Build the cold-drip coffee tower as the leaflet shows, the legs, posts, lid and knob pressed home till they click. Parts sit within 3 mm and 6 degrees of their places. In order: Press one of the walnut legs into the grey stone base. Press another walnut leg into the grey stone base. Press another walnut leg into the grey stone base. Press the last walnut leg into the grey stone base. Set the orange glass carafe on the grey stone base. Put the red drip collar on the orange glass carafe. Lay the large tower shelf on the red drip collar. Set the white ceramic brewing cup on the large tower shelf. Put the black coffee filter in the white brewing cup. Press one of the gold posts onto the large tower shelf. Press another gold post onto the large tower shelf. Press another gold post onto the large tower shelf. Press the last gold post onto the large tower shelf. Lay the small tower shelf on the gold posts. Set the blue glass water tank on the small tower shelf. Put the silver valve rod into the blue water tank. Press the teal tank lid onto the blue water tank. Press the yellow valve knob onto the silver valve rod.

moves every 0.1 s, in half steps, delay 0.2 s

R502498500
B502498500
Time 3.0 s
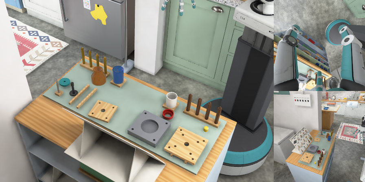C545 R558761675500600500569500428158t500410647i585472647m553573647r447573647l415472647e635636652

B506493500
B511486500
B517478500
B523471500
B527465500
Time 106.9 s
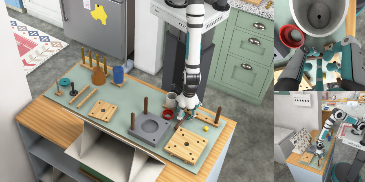C545 R561827532500600501597500476024t500489640i526491608m516522608r487518648l475492609e558675582

R500484502
R500484504
R500482504
R502482502
R502484502t500499500
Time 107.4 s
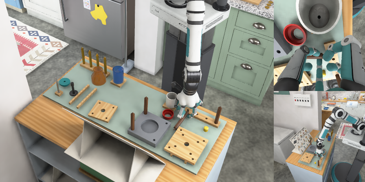C545 R561823532500600501597500476024t500489640i526491608m516522608r488518648l475492609e558672583

R500486504
R500486504
R500490502
R500494502
hold
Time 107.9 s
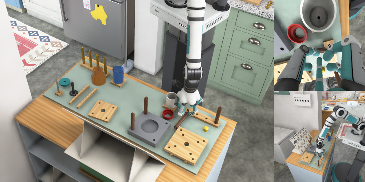C545 R561819532500600501597500476024t500488640i526491608m516522608r488517648l475492609e558670585

Rt500501500
hold
hold
Rt500497501i498501501m499498501r499502500
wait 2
Rt500497500i498501501m499499501r499501500
Rt500497500m499499501r499501500
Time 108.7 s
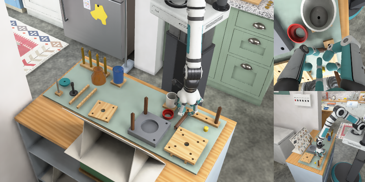C545 R561819532500600501597500476025t500487641i525492609m515521609r487518648l475492609e558669585

Rt500497500m499499501r499501500
Rt500497500i498500501m499499501r499501500
Rt500497500m499499501r499501500
Rt500497500i498500501m499498501r499501500
Ri498501501r499501500
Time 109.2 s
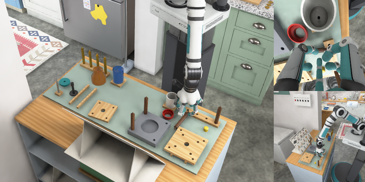C545 R561819532500600501597500476028t500483641i523493610m514519611r486520648l475492609e558669585

Rr499502500
Rt500500499i498501501m499499501
Rm499499501r499501500
R498498500t500500501i498501501
R496498498t500501500m499499501
R494496496500504500500t500500499i498501501m499499501r500500499
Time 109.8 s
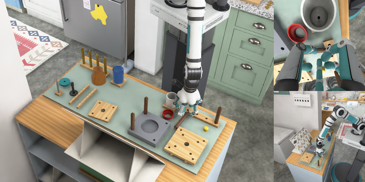C545 R561819532500600501597500476029t500480640i519494612m512517612r484522648l475492609e558669585

R494496494t500499500m499499501
R492496492498504500500t500499500i498500500m499498501
R492496492498504500500t500501499i498500500
R492494494500504500500t500501499
R492494494500504500500t500501499m499499500
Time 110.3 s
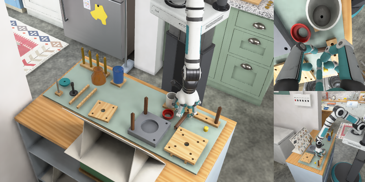C545 R559819530500600500596500473028t500480640i517495613m511515614r484522647l475492609e557670585

R494494492500504500500i499500501m499499500
R494496492500504500500t500500501
R494496492500504500500t500500501m499499501
R494496494500504500500t500500499i500500501
R494494494500504500500t500499500i500500501
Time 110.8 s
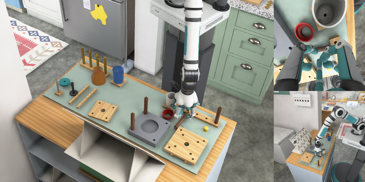C545 R557818527500600501595500470026t500481640i515495614m510514614r484522647l475492609e556671584

R494494492500504500500t500500499i501500502m500500501
R494496492498504500500t500501499m500500501
R494498492498504500500m500500501
R494496492500504500500i500500501m500500501
R494494492500504500500t500499501i500500501m500500501
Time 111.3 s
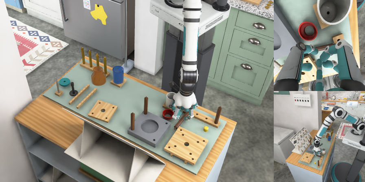C545 R555817524500600500594500466026t500482638i516495616m510514616r484522647l475492609e555671584

R494494492500504500500t500499502i500500501m500500501
R494496494500504500500t500499501i500500501m500500501
R496496496500504500500t500500499i500500501m500500501
R498496496t500500499i500500501m500500501
R498496500i500500501m500500501
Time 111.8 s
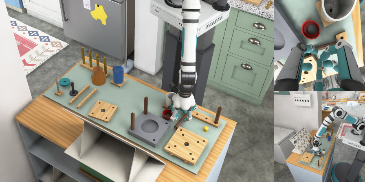C545 R554817522500600501593500462026t500481639i516495617m510514617r484522647l475492609e554672583

Rt500501499i500500501m500500501
Ri500500501m500500501
Rt500501500i501500501m500500501
Rt500499501i501500501m500500502
Rt500499502i501500501
Ri500500501m501501502
Rt500500499i500500501
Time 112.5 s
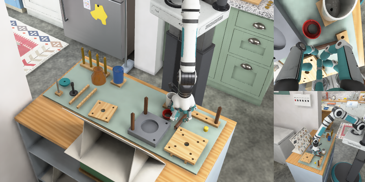C545 R553817521500600501592500462026t500482638i517494619m510514619r484522647l475492609e554672583

Rt500500499i500500501m501501502
Ri500500501
Rt500501499i500500501
Rt500501500i500500501m500500501
Ri500500501m500500501
Rt500499501i500500501m500500501
Rt500499502i501500501m500501501
Rt500499501i501500501m500501501
Rt500500499i501500501m500501501
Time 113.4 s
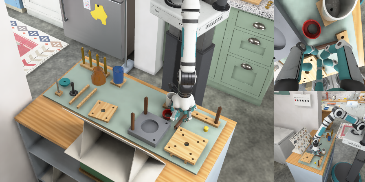C545 R553817521500600501592500462027t500481639i517494622m511515623r484522647l475492609e554672583

Rt500499500i500500501m501500501
Rt500500499i500500501m501500501
Rt500501499i500500501m501500501
Ri500500501
Ri500500501m500501501
Rt500499501i501500501
Rt500499502i501500501m500501501
Rt500499502i501500501m500500501
Rt500498503
Ri500500501m500500501
Rt500498503m500500501
Rt500498502i500499501
Rt500495504i502499504m502502504
hold
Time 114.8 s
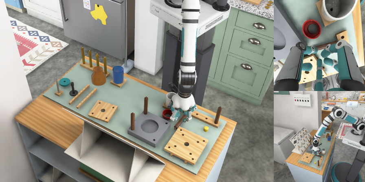C545 R553817521500600501592500462031t500478644i519494626m512517627r484522647l475492609e554672583

Ri502499504m502502504
Ri502499504m501502504
Ri502499504m501502504
Ri503499504m501502504
Ri503499504m502502504
Ri503499504m502503504
Ri503499503m502503503
Ri503499503m502503503
Ri503499503m502503503
Ri503499503m502503503
Ri503499503m502503503
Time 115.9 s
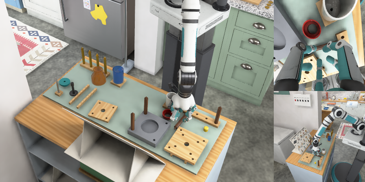C545 R553817521500600501592500462040t500474646i528491639m518525640r484522647l475492609e554672583

Ri503499503m502503503
Ri503499503m502503503
Ri503499503m502503503
Ri504499503m502503503
Ri504499503m502502502
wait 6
Rt500502500r501498500
hold
hold
hold
hold
hold
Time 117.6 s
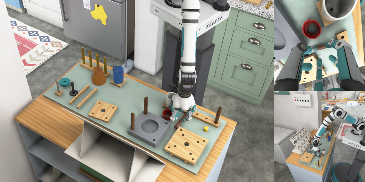C545 R553817521500600501592500462043t500476646i537488647m523531647r485520647l475492609e554672583

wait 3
R500502502502500498500
R498506500504498496500
R496510498506496494500
R496514498508496494500
R496514500508496494500
R498514500506498494500
R498514500
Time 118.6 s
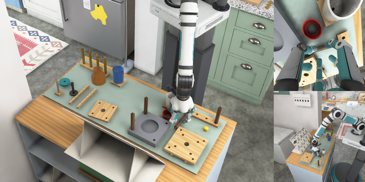C545 R553819521504600505593498464043t500476646i537488647m523531647r485520647l475492609e552676581

R498516502502500500500
R498516504
R500516504
R500516504
R498514504
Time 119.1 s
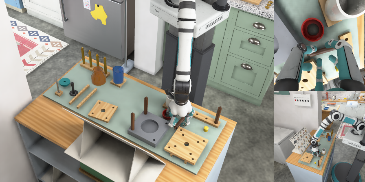C545 R552824520506599509594497465043t500476646i537488647m523531647r485520647l475492609e551681578

R498512502
R500508502
hold
hold
R500498502
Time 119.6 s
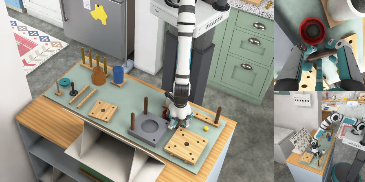C545 R552828520506599509594497465043t500476646i537488647m523531647r485520647l475492609e551684577

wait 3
Rr500501500
hold
hold
Rt500505501i496501501m498497501r502497500
hold
Rt500506501m498497501
Rt500506500i496501501m498497501r502497500
Rt500506500i496501501m498497501r502497500
Rt500506500i496502501m497497500r502497500
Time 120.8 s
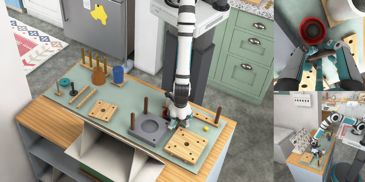C545 R552828520506599509594497465035t500481647i533489648m521529648r487517647l475492609e551684577

Rt500507498i495502500m497496500r502497500
Rt500507497i494502499m496495499r502497500
Rt500505496i493502498m497495499
Rt500502497i494502498m496494499r502496500
Rt500498498m497494498r501496500
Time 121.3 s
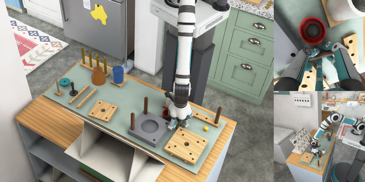C545 R552828520506599509594497465026t500487647i527491648m518525648r489515648l475492609e551684577

Rt500498498m497493498r501495500
Rt500498499i496502499m496492497r501496499
Ri495504499m497492496
Rt500503501i496506499m497491496r501497499
hold
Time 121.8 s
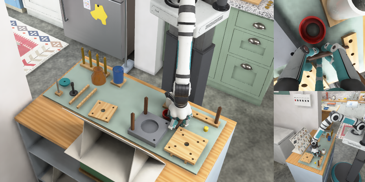C545 R553828520506599508594497465023t500484646i522491647m514520647r490513648l475492609e551684577

hold
Rt500504499i501504499m501498500r501497499
Rt500506498i503505499m502497500
Rt500507497i504505499m503496500r501496499
Rt500507496i503506499m502493499
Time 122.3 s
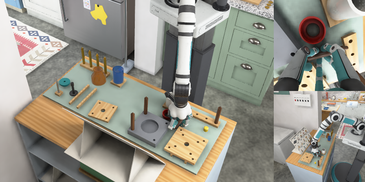C545 R552828520506599508594497465021t500484648i521491647m512520647r490513648l475492609e551684577

Rt500507496i500506498m502491498r501497499
Rt500506496i496506498m501490497
R500498504
R500494504
R502488504
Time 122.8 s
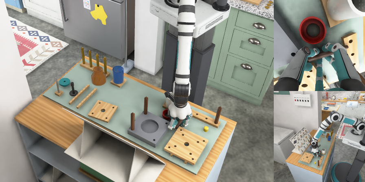C545 R552828520506599508593497465021t500487646i524493647m514520648r491513649l475492609e551684577

R502484502t500498501i496500500
R500482502t500497502
R498482504t500497502i496500500r501496499
R498482504t500500501i495504499m500494498
R500482502t500503499i494509497m500496499r501497499
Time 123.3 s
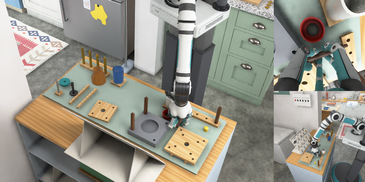C545 R553825520506599509594497465021t500484647i523490648m514518647r491513649l475492609e551682578

R502484502t500506498i494509497
R502484502
R500486502
R500490502t500502498i501504499m501495499
Rt500502497i502505499m500496498
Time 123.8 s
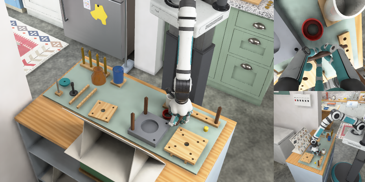C545 R553821520506599509594497465020t500485648i522491648m513518647r490512649l475492609e551679579

Rt500501497i503506499r501497499
Rt500503496i501506498
Ri499507498m500496499
Rt500504499i496507497m499496499r500498500
hold
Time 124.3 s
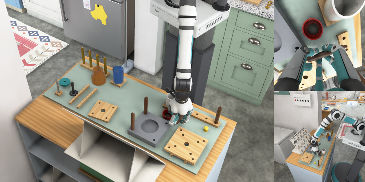C545 R553820520506599509594497465020t500485645i524492647m513519647r490512649l475492609e551679580

hold
hold
hold
hold
hold
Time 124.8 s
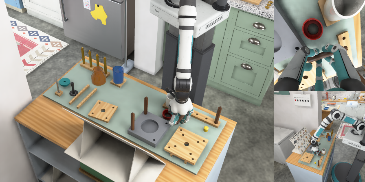C545 R553820520506599509594497465020t500487645i523494646m512521648r489513650l475492609e551679580

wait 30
R500482504
R500466504
R498452504
R498444504
R500438500
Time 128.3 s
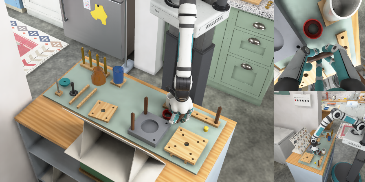C545 R553817520506599508594497465020t500487645i523494646m512521648r489513650l475492609e552676581

R502438502
R500438502
R498440502500498500500
R496452502492494500500
R494464500482492503500
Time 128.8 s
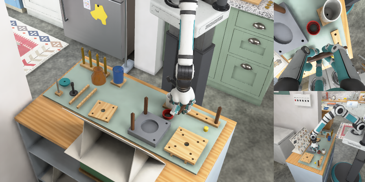C545 R553801520506599508593497465020t500487645i523494646m512521648r489513650l475492609e552666587

R492474498478488505500
R492480496478486505500
R490482495478484507500
R488482495476484507500
R490482495476486507500
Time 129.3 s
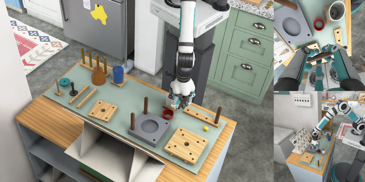C545 R551792519503600494596495474020t500487645i523494646m512521648r489512650l475492609e552657595

R488482493477486509500
R485482491477486509500
R483482489476488507500
R483484489474490508500
R481482489474492508500
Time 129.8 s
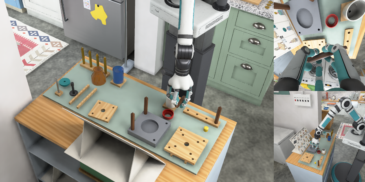C545 R547788515498596473599499488020t500487645i523494646m512521648r489512650l475492609e552652601

R479484489474492508500
R479484487474492508500
R483486489478492507500
R484490493483494509500t500497503i497498501m500495499
R482490493483494509500i495497500m500496499
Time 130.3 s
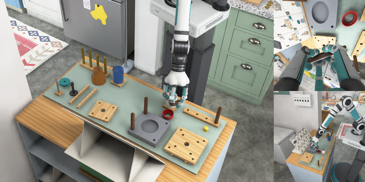C545 R542784510495587451600504497019t500487645i523494646m512521648r489512650l475492609e550649604

R479490491481496509500i495496500r501498499
R479488487477496509500i495499499m500498499
R479490485475502510500t500501499i497503499
R479490485474508508500i499507499
R481490485476512505500
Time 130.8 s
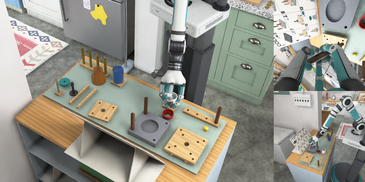C545 R537781506492576435599511501019t500484648i519489647m511519647r490510649l475492609e549649604

R481494487478516505500
R483496487480520505500i503502500
R483498487480522505500i505502500r500499500
R485500489482522505500i505503500m500498499r500498499
R487498489484524505500i504503499
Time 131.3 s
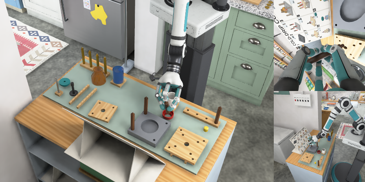C545 R532779501479560423598515486019t500485647i520492647m511520647r490510649l475492609e549653600

R489498491484524507500i501503499
R489500491484524509500i497503498
R487500491484524509500
R489502491487522511500
R490502493489522513500
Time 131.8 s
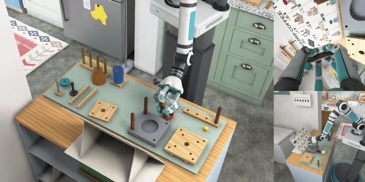C545 R527779497459546421591517462018t500485647i525494647m511520647r490508648l475492609e554659593

R492502494489522513500
R492502494487522513500
R494504492487522515500
R492504492489520519500
R492504492491518521500
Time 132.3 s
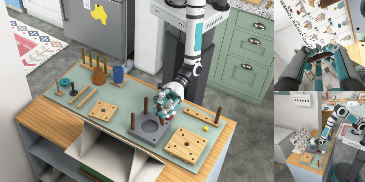C545 R524780494439532427579520443018t500485647i524494646m511520647r490508648l475492609e559668586

R492508494491516523500
R496516496493512522500
R498532500497506516500
R498548502
R498556504
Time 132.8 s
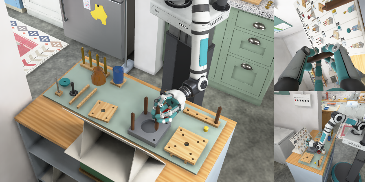C545 R522782492424513436564529429018t500485647i524494646m510520647r490508648l475492609e564683578

R500554504498500500500
R500544504
R500530502
R500514502
hold
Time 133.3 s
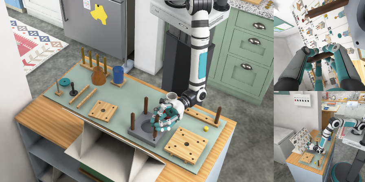C545 R521796492423510437563530428018t500485647i524494646m510520647r490508648l475492609e565697573

hold
hold
hold
R500498502502500498500
R500498502504500498500
R498500502508500498500
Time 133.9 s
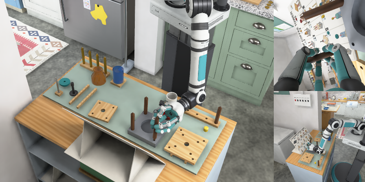C545 R521799492423511437563530428018t500485647i524494646m510520647r490508648l475492609e565699573

R498502500510500497500
R498500500510500497500
R498500500508500498500
R498500500508500498500
R498500500510500497500
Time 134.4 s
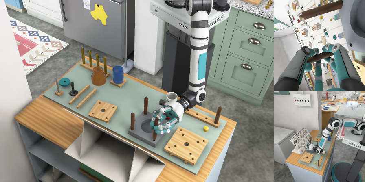C545 R521799491423517438564534431018t500485647i524494646m510520647r490508648l475492609e564696573

R498500500510500497500
R498500500510500497500
R500502500510500497500
R500502500510500497500
R500500500510500497500
